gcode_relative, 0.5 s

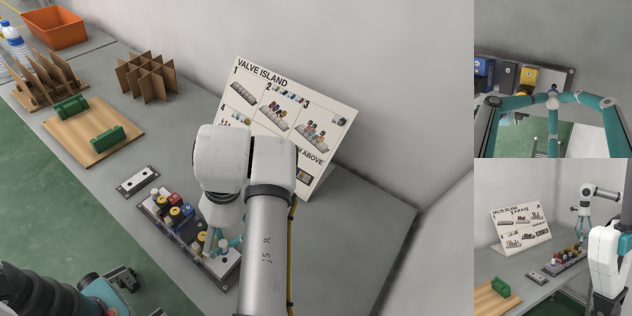R 393 -357 129, -1 0 -100, -32 -95 0, 17, tips 0 -14 199, 12 7 199, -14 8 199. Base. Camera 215 -532 696, 51 42 -75, 65 -76 2

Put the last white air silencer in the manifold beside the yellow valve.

G91 G1 X-0.6 Y-0.6 Z-21.5 A0.3 B0.2 C0.6 S1.6
